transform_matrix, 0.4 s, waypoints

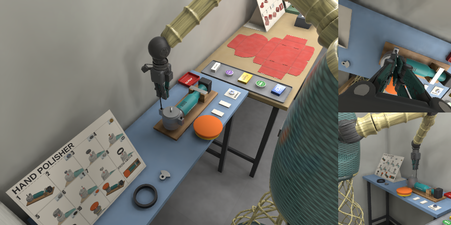R 714 -123 199, 1 0 -100, 7 -100 0, 4. Base. Camera 162 527 929, 44 -55 -71, -80 -59 -4
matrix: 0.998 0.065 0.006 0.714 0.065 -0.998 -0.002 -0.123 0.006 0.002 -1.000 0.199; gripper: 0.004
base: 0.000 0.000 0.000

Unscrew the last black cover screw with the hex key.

matrix: 0.973 0.233 -0.004 0.714 0.233 -0.973 0.003 -0.126 -0.003 -0.003 -1.000 0.194; gripper: 0.000
base: 0.000 0.000 -0.001
